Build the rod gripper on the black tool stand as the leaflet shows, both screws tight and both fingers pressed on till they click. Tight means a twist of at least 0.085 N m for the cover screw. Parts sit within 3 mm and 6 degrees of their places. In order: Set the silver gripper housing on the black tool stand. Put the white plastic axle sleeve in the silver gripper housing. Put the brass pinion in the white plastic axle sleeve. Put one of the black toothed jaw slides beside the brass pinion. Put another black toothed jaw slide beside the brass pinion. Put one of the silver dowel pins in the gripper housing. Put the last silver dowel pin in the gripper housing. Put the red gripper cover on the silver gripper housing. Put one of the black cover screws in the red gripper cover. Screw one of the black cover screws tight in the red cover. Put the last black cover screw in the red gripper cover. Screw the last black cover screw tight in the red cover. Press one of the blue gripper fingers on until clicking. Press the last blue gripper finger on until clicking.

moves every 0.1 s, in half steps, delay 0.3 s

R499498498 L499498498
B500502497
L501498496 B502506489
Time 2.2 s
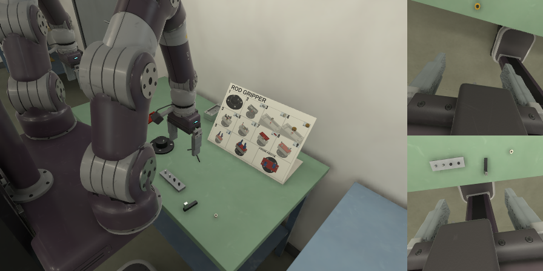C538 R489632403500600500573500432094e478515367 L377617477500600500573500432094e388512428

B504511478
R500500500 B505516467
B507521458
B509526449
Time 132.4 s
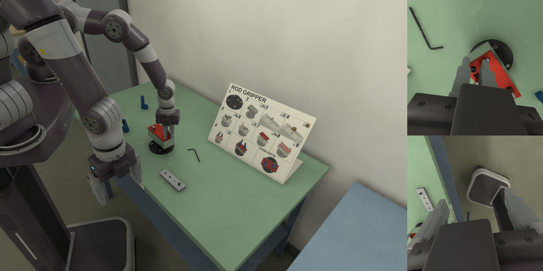C538 R450631354500600500431500427094e417512365 L468674469500600500400500496013e429559468

L505498509500384500500
L503496510500384500500
L500498508500384500500
L498498509500384500500
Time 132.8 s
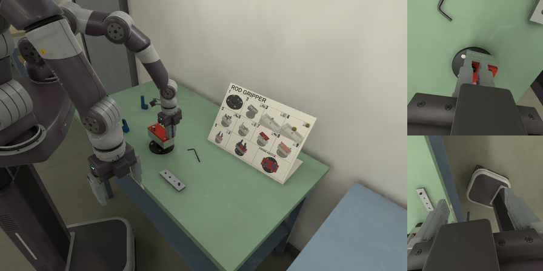C538 R450631354500600500431500427094e417512365 L469674470500600500440500420013e430560469

L496498509502384499500
L494498508502398499500
L497498503499482498500
L501498496498570499487
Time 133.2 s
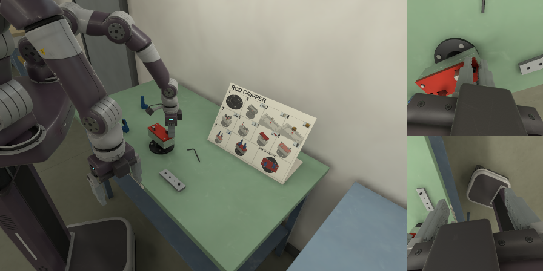C538 R450631354500600500431500427094e417512365 L470674472499600500524500403013e430560470

L500498492500608500500
L498498492500616500500
L497498490500616500500
L495498491500618500500
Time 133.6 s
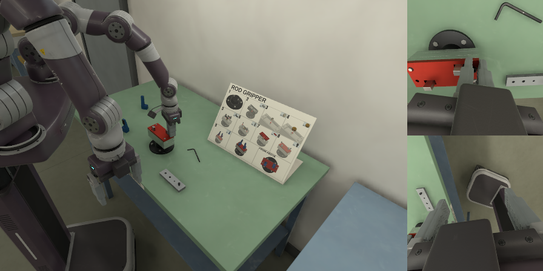C538 R450631354500600500431500427094e417512365 L470674472500600500539500408008e430560470

L494498493500618500500
L492498494498616501500
L490498494498616501500
L489498497500614500500
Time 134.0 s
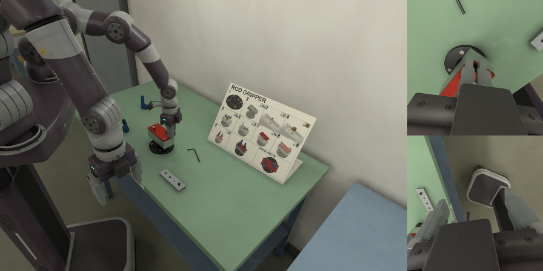C538 R450631354500600500431500427094e417512365 L470674470500600501453501412008e430560469

L487498499500616500500
L490498501500600500500
L496498501500518500500
L502498501500432500510
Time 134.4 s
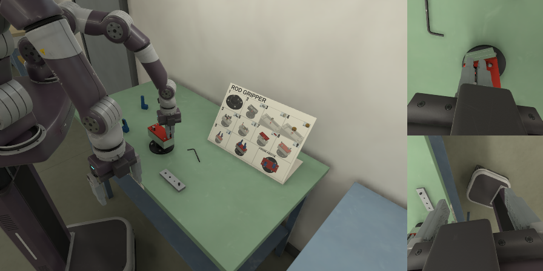C538 R450631354500600500431500427094e417512365 L468674469500600500402500479008e430559468

L506498500500392500505
L507498502500384500500
L505498505500382500500
L504500507500384500500
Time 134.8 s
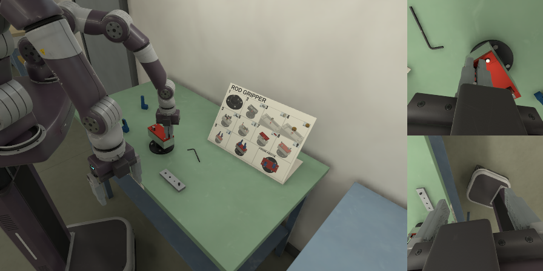C538 R450631354500600500431500427094e417512365 L468674469500600501400500495016e430559468

L503498510500384500500
L503498510500384500500
L501498510499382498500
L499498511499382498500
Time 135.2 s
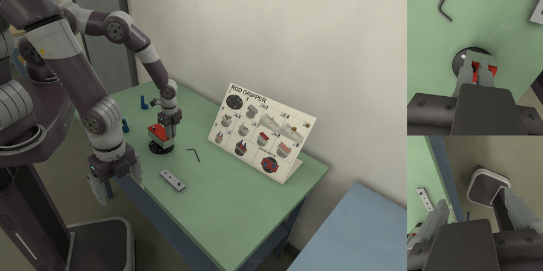C538 R450631354500600500431500427094e417512365 L469674470500600501440500420013e430560469

L496498509500384500500
L494498508500400500500
L496498501500482500500
L501498496500570500487
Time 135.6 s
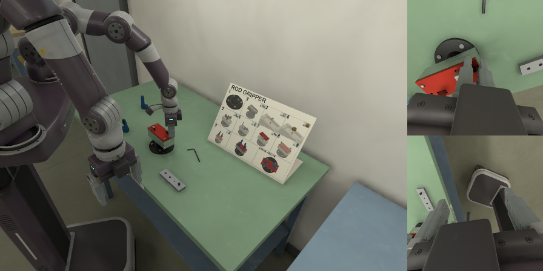C538 R450631354500600500431500427094e417512365 L470674472500600500524500403013e430560470

L502498491500610500500
L500498492500616500500
L498498492498616501500
L495498491498618501500
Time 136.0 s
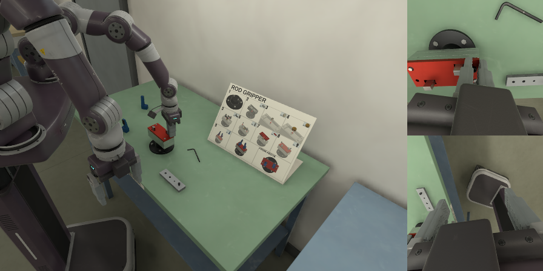C538 R450631354500600500431500427094e417512365 L470674472500600500539500408008e430560470

L494498491499618498500
L492498494499616498500
L491498496500614500500
L489498497500616500500
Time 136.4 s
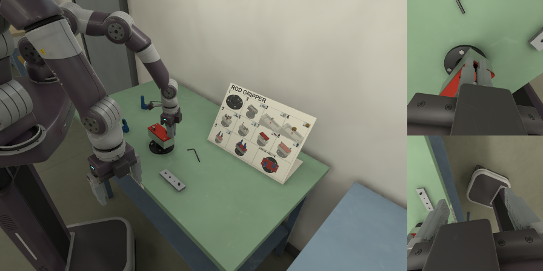C538 R450631354500600500431500427094e417512365 L470674470499600500464500407008e430560469

L487498499500616500500
L488498501500608500500
L492498502500568500500
L494498502500524500500
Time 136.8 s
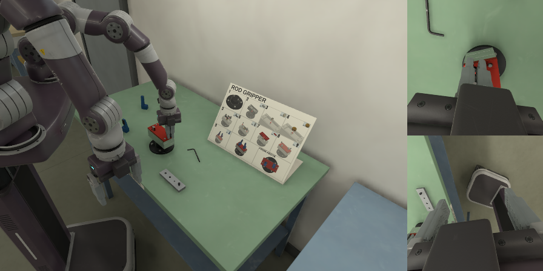C538 R450631354500600500431500427094e417512365 L468674469500600500405500469008e430559468

hold
hold
L500498500500450500510
L504498501500402500505
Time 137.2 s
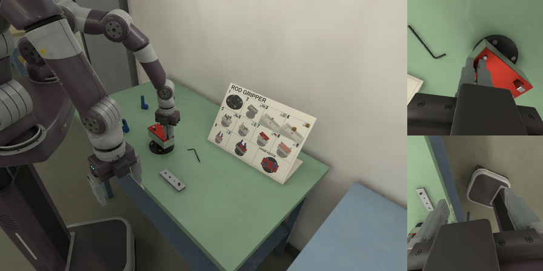C538 R450631354500600500431500427094e417512365 L467674469501600500405500531008e429558468

L507498502500386500500
L507498502498384501500
L507498504498382501500
L506498507500382500500
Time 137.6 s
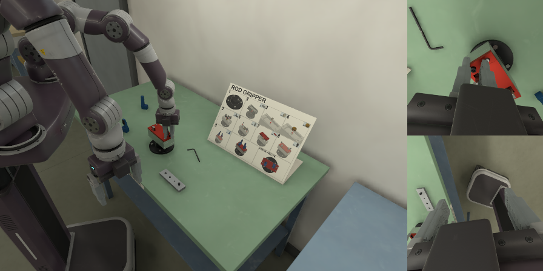C538 R450631354500600500431500427094e417512365 L468674469500600501400500495018e430559468

L503498510500384500500
L503498510500384500500
L500498508500384500500
L498498509500384500500
